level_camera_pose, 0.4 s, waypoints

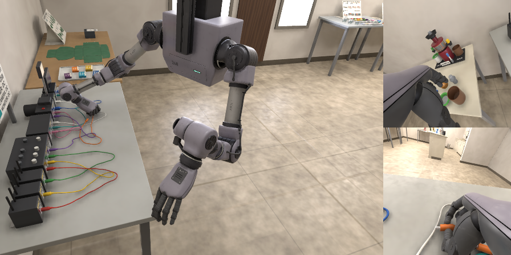R -547 890 1378, -2 94 35, 99 7 -12, 0, tips 13 36 107, 22 55 109, 5 45 65, -12 42 57, -28 40 52. L -22 635 514, 0 100 0, 63 0 78, 96, tips 15 12 123, 26 -106 124, 5 -106 125, -16 -106 122, -40 -102 103. Base. Camera 897, 4 57 82, 100 -6 0
R363722595498594535599507488000t500500500i500500500m500500500r500500500l500500500 L495659378500600500563500578096t500500500i500500500m500500500r500500500l500500500 B500500500

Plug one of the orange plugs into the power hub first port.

R363719595498594534599506488000t503508497i499492496m500500499r500501499l500501499
